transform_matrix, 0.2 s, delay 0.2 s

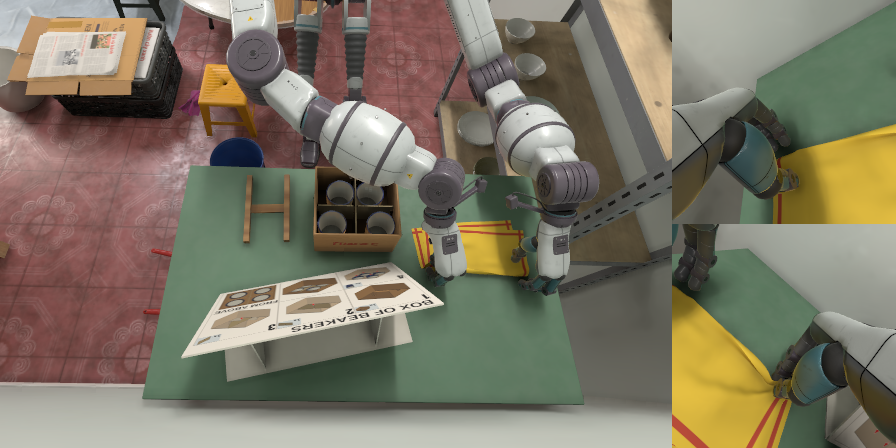R 886 270 25, 0 0 -100, 98 22 -1, 0, tips 22 46 154, 32 63 155, 6 60 154. L 886 484 26, 0 1 -100, -97 -24 0, 42, tips 21 -26 154, 30 -88 156, 6 -90 155. Base. Camera 1120 0 835, -39 3 -92, -2 100 4
right matrix: -0.219 0.976 -0.005 0.886 0.976 0.219 -0.002 0.270 -0.001 -0.005 -1.000 0.025; gripper: 0.000; thumb: 0.022 0.046 0.154; index: 0.032 0.063 0.155; middle: 0.006 0.060 0.154
left matrix: 0.243 -0.970 -0.001 0.886 -0.970 -0.243 0.010 0.484 -0.010 -0.001 -1.000 0.026; gripper: 0.042; thumb: 0.021 -0.026 0.154; index: 0.030 -0.088 0.156; middle: 0.006 -0.090 0.155
base: 0.000 0.000 0.000

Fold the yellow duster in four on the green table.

right matrix: -0.219 0.976 -0.005 0.886 0.976 0.219 -0.002 0.271 -0.001 -0.005 -1.000 0.025; thumb: 0.025 0.081 0.140; index: 0.028 0.041 0.145; middle: 0.007 0.051 0.149
left matrix: 0.243 -0.970 0.024 0.881 -0.970 -0.243 0.016 0.490 -0.010 -0.027 -1.000 0.050; gripper: 0.050; thumb: 0.021 -0.023 0.153; index: 0.030 -0.093 0.154; middle: 0.006 -0.093 0.155
